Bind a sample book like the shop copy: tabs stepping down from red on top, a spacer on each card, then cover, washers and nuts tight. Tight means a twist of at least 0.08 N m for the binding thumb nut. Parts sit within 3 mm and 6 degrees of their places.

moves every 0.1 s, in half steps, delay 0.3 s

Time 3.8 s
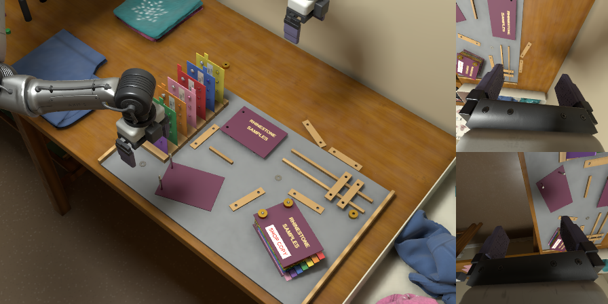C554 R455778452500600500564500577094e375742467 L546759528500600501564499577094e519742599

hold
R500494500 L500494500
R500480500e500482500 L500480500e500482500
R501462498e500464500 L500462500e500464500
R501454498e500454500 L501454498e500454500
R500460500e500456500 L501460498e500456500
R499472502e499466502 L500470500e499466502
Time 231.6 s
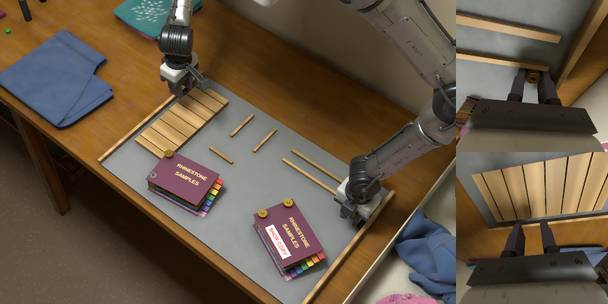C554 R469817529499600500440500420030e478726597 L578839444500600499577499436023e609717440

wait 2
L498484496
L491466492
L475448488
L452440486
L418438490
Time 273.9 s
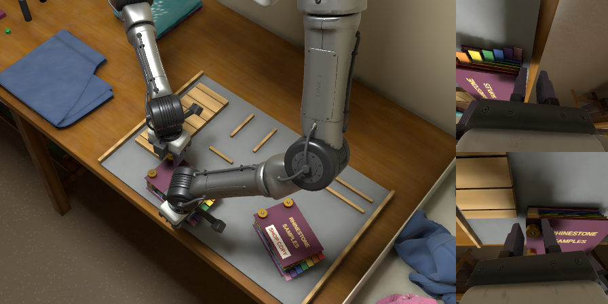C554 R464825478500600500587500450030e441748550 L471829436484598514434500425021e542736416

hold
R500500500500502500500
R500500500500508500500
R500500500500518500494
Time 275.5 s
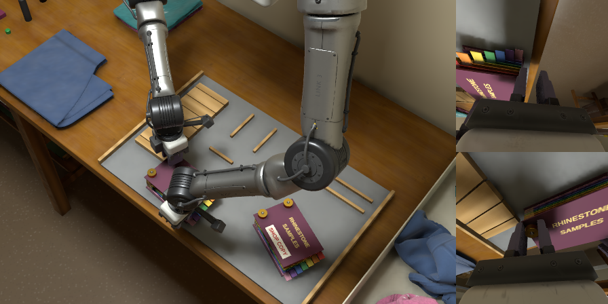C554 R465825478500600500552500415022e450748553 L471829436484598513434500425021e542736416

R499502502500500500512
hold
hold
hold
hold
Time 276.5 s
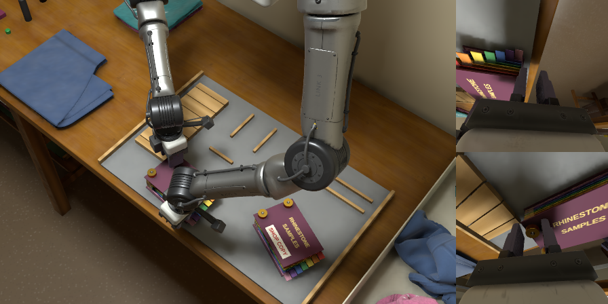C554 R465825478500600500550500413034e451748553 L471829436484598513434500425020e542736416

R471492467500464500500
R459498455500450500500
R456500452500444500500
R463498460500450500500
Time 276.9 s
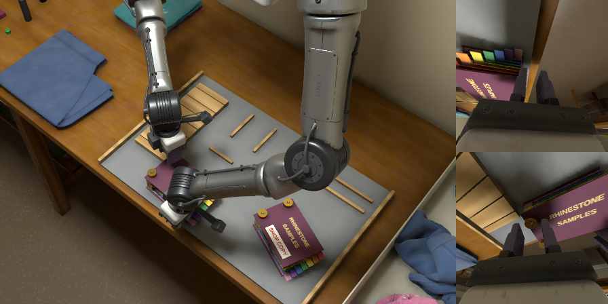C554 R463820477500600500555500417034e449748553 L471829436484598514434500425021e542736416

R475500472500464500500
R487500483500480500500
R495500493
hold
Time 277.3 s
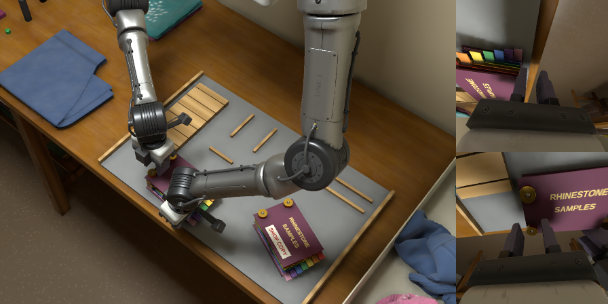C554 R455820467500600500582500443034e438748543 L471829436484598513434500425021e542736416

hold
hold
hold
hold
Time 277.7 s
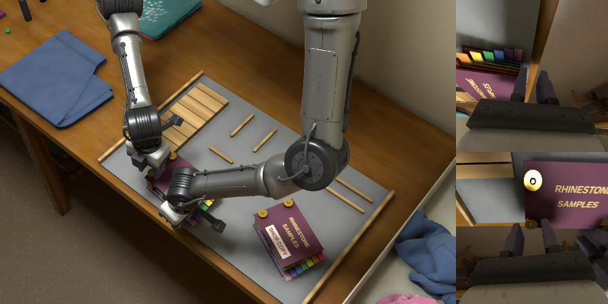C554 R453820465500600500587500450034e436747541 L471829436484598513434500425021e542736416

hold
R499500502
R498504503
R499514502
R499524502
R500524500
R498518499
hold
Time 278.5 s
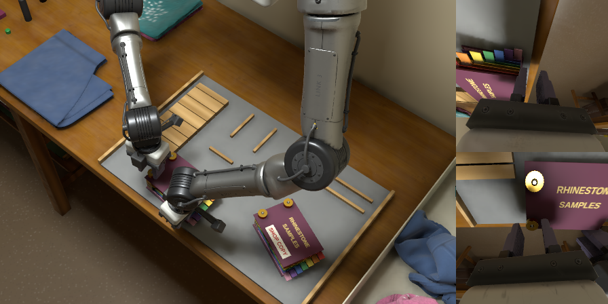C554 R453821466500600500587500450034e436747541 L471829436484598514434500425021e542736416

hold
hold
R499500502500500500494
hold
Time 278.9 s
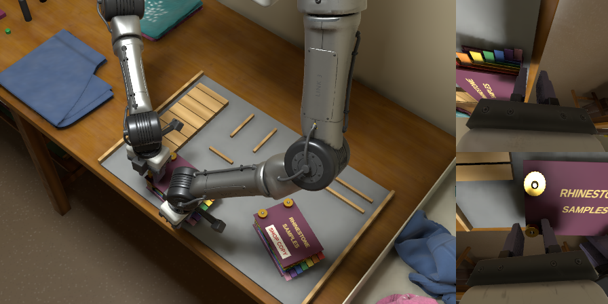C554 R453825465500600500587500450034e437748539 L471829436484598513434500425021e542736416

hold
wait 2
R500500500500500500494
hold
R500500500500500500494
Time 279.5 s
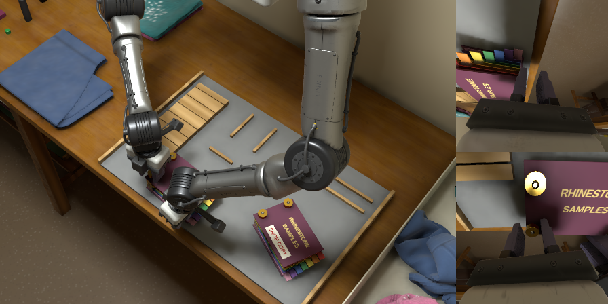C554 R453825466500600500587500450028e436748540 L471829436484598513434500425021e542736416

hold
R500500500500500500494
R500500500500504500500
R500502500500512500500
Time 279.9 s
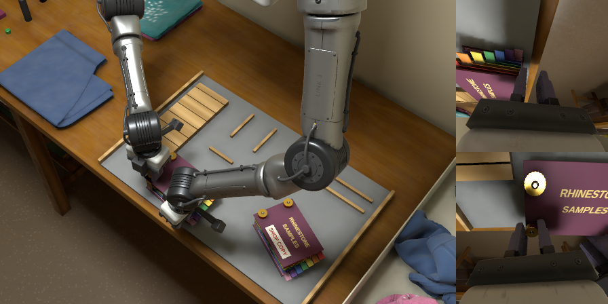C554 R453825466500600500587500450022e436748540 L471829436484598513434500425021e542736416

R500502500500522500500
R500502500500530500500
R502502501500534500500e515504502
R502502501500536500500
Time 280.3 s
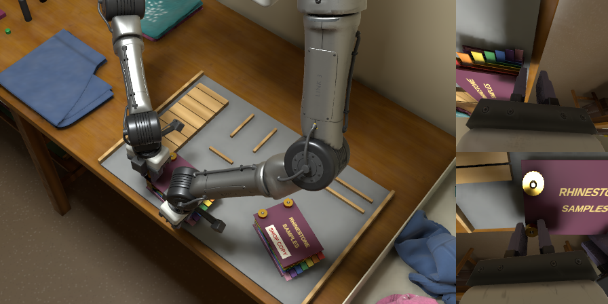C554 R453825465500600500584500445022e437748540 L471829436484598513434500425021e542736416

R502502501500536500500
R502502501500534500500
R502502501500530500500
R500502500500526500500
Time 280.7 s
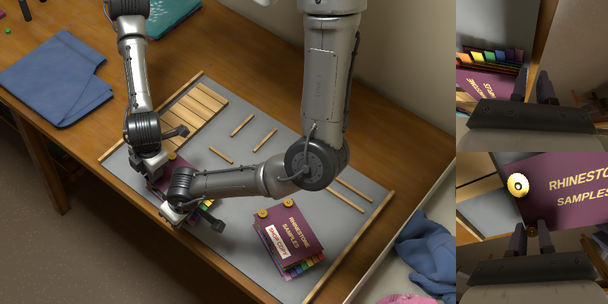C554 R453825466500600500568500427022e440748540 L471829436484598514434500425020e542736416

R500502500500518500500
hold
R500500500500502500500
hold
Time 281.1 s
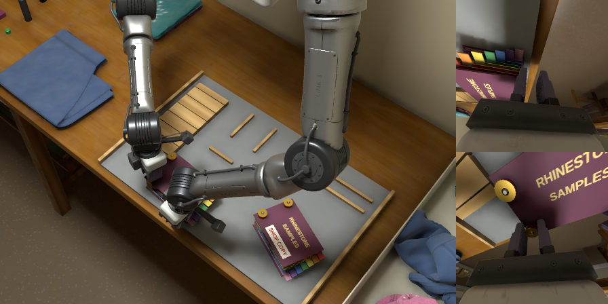C554 R453825466500600500552500414022e445749541 L471829436484598513434500425021e542736416

hold
R500502500500500500514
R500502500500500500513
hold
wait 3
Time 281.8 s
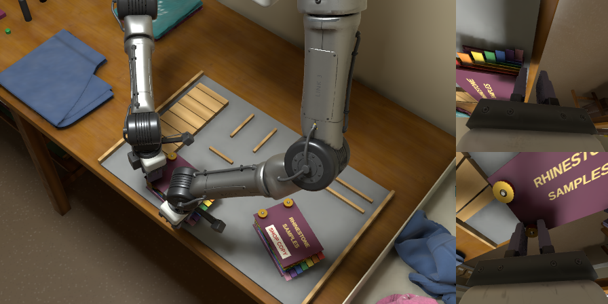C554 R453825466500600500550500413023e445749541 L471829436484598513434500425021e542736416

R500488500 L498500499
R500468500 L497496498
R496444511 L494484490
R487420527 L494464483
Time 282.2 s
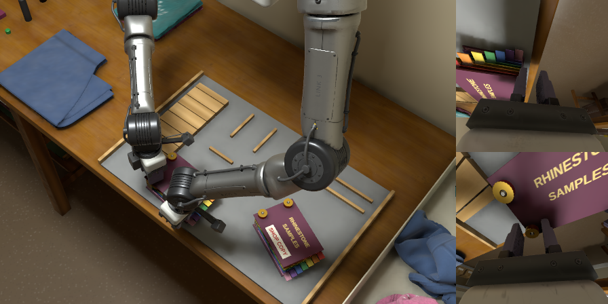C554 R453825466500600500550500413034e445749541 L471829436484598513434500425021e542736416

R479406544500500500540e472492560 L494438474
R476404549500500500540e467488562 L498416467
R477418544502500501540 L501408462
R485442530502500501540 L504412465
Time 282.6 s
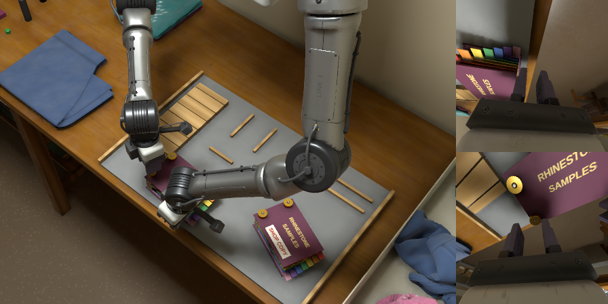C554 R452814468500600500550500413034e444748547 L470825434484598513434500425021e543734413

R492468518501500498540 L503430474500500500540
R496488507501500498540 L502452480500500500540
R497498501500500500532 L502476489500500500540
L500490496500500500540
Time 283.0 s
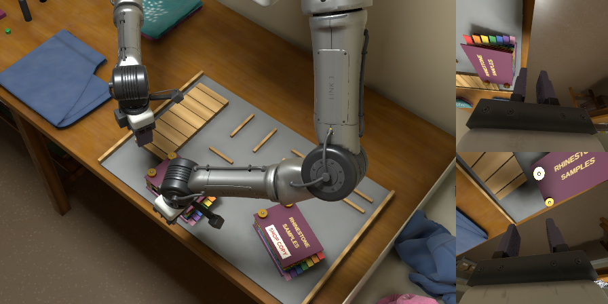C554 R447797477499600500550500413053e438746558 L470807427484598513434500425021e549727404

L500498500500500500540
L500500500500500500540
L500500500500500500540
L500500500500500500537
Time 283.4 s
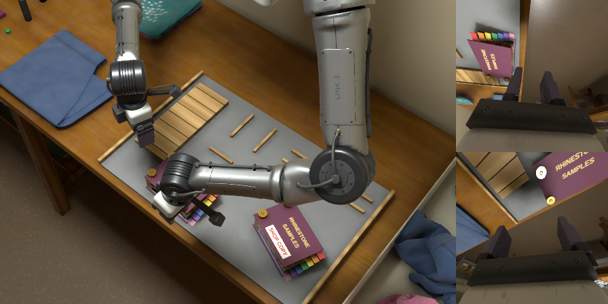C554 R447795478500600499550500413089e438746559 L471800424484598513434499425039e551724401

hold
hold
hold
hold
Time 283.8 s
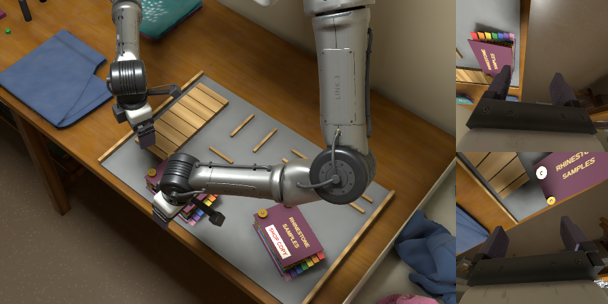C554 R446795478500600500550500413094e438746559 L471800424484598513434499425075e551724401

hold
hold
hold
hold
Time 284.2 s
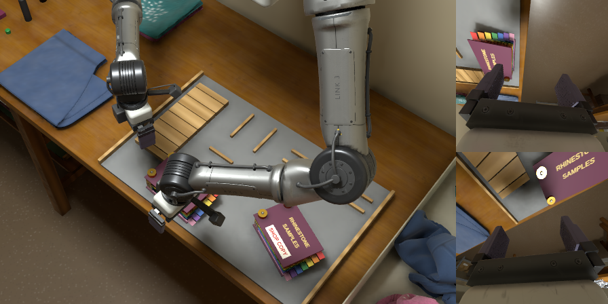C554 R446795478500600500550500413094e438746559 L471800424484598513434499425094e551724401

hold
hold
hold
hold
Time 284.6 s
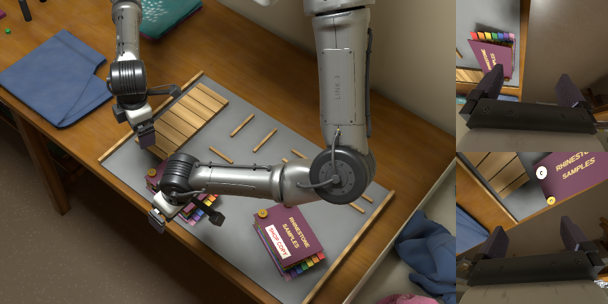C554 R446795478500600500550500413094e438746559 L471800424484598513434499425094e551724401

hold
hold
hold
hold
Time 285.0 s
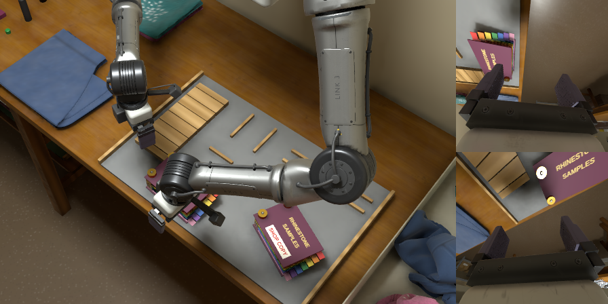C554 R446795478500600500550500413094e438746559 L471800424484598513434499425094e551724401

done
